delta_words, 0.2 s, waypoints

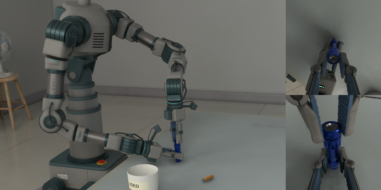R 106 696 1825, 92 32 20, 21 -1 -98, 20. L 102 625 1825, 1 100 0, 50 0 -87, 23. Camera 725, -1 23 97, 100 6 0

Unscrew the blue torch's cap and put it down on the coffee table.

R right 0 tipaway 0 close 19 L right 1 down 2 away 1 ccw 27 close 23
